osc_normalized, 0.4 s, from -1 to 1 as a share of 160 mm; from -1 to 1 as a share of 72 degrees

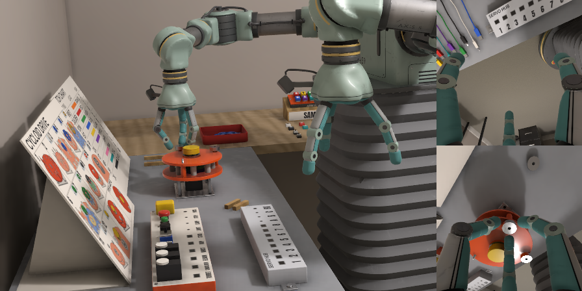R 552 -127 107, 0 0 -100, -99 -12 0, 32, tips 0 -24 146, 21 12 146, -21 12 146. L 378 509 209, 0 0 -100, 0 -100 0, 142, tips 0 82 147, 71 -41 147, -71 -41 147. Base. Camera 781 1525 494, -19 -95 -23, -98 21 -6

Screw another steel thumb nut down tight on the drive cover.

[0.002, 0.000, 0.000, -0.001, 0.003, 0.687, 0.55, 0.000, 0.000, 0.000, 0.000, 0.000, 0.000, 0.000, 0.000, 0.000, 0.000, 0.000, 0.000, 0.000, 0.000, 0.000, -1.00, 0.000, 0.000, 0.000, 0.000, 0.000, 0.000, 0.000, 0.000, 0.000, 0.000, 0.000, 0.000]
